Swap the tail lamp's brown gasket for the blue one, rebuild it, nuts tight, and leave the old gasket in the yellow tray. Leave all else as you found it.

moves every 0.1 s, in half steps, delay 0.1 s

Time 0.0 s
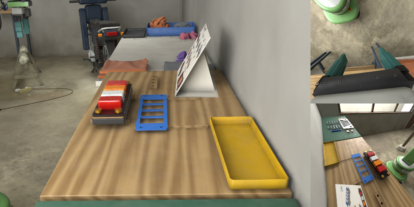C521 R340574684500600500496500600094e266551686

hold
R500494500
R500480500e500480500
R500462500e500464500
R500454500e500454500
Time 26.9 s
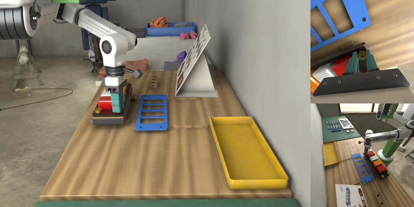C521 R465621548500600500484500401025e407532599

R500500498498382501500
R500500498500378500500
R500500498500378500500
R500500498498376500500
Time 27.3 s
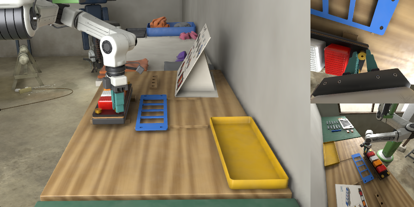C521 R465621548500600501562500421025e404540599

R500500498498376500500e486534497
R500500498498378500500
R500500498498378500500
R500500498498378500500
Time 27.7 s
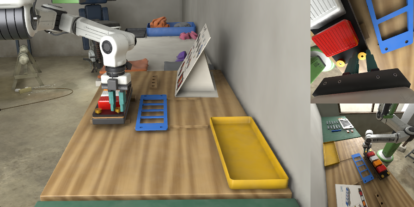C521 R465621548500600501600500499025e401547598

R500500498498378500500
R500500498498376500500
R500500498498376500500
R500500498498378500500e487546487
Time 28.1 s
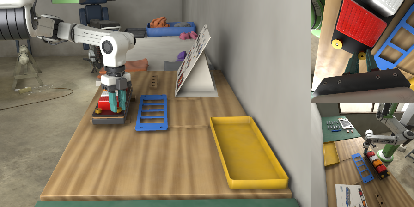C521 R465621548500600501564500577025e398557596

R500500498498378500500
R500500498498378500500
R500500498498378500500
R500500498498376500500
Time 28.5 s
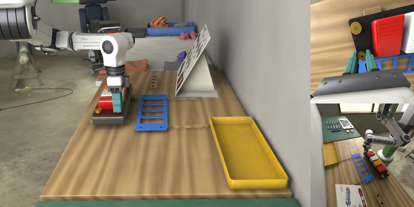C521 R465620548500600501481499598025e395568592

R500500498498378500500e491554475
R500500498498378500500
R500502498498378500500
R500502498498378500500e492560465
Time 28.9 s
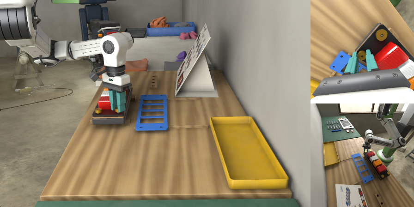C521 R465620548500600501411499546025e394579587

R500502498498378500500
R500502498498386500514
R500502498498426500507
hold
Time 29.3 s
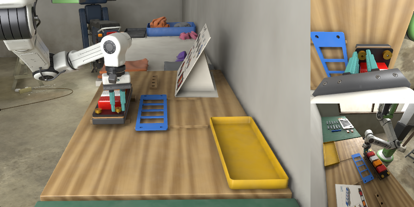C521 R465620548500600500406500466025e394590579

hold
hold
R500498502500500498500
R500498502500508498500
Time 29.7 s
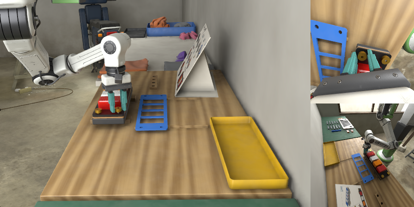C521 R465621548500600500408500461032e394591579

R500500500500548500500e499470522
R500500500500594500500
R500498500500618500500
R500498500500620500500
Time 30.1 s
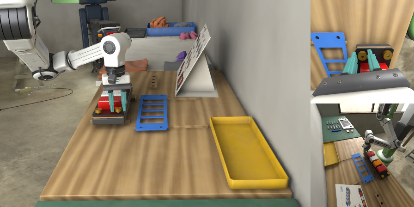C521 R465621548500600500400500506032e394582585

R500500500500620500500e506440534
R500500500500622498500
R500498500500622498500
R500498500500622500500
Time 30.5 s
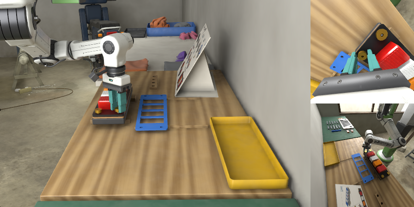C521 R465621548500600500441500581032e395570591

R498498500500622500500e509442523
R500500500500622500500
R500498500500622500500
R500500500500620500500
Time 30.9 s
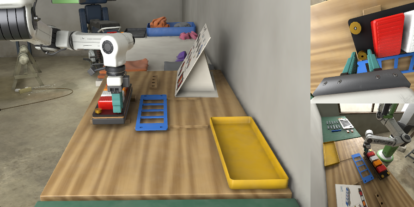C521 R465621548500600500527500596032e397559595

R500498500500620498500
R500500498500622498500e512452511
R500500498500622500500
R500500500500622500500
